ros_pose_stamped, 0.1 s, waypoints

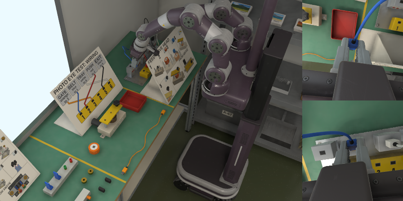R 638 -37 118, 37 0 -93, 1 -100 1, 17. L 499 206 288, 25 -1 -97, -1 -100 1, 17. Base. Camera -186 1374 1456, 31 -61 -73, -89 -46 1
right_pose: {position: {x: 0.6376, y: -0.0375, z: 0.1182}, orientation: {x: 0.982, y: 0.003, z: 0.188, w: 0.002}}
right_gripper: {position: 0.0170}
left_pose: {position: {x: 0.4988, y: 0.2055, z: 0.2875}, orientation: {x: 0.992, y: -0.005, z: 0.126, w: 0.004}}
left_gripper: {position: 0.0170}
base: {forward: 0.0000, left: 0.0000, turn_left: 0.000}

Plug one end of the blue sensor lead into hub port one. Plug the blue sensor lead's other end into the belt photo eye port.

right_pose: {position: {x: 0.6374, y: -0.0418, z: 0.1129}, orientation: {x: 0.981, y: 0.003, z: 0.192, w: 0.001}}
right_gripper: {position: 0.0000}
left_pose: {position: {x: 0.4987, y: 0.2054, z: 0.2880}, orientation: {x: 0.992, y: -0.005, z: 0.126, w: 0.003}}
left_gripper: {position: 0.0000}
base: {forward: 0.0000, left: -0.0007, turn_left: 0.000}
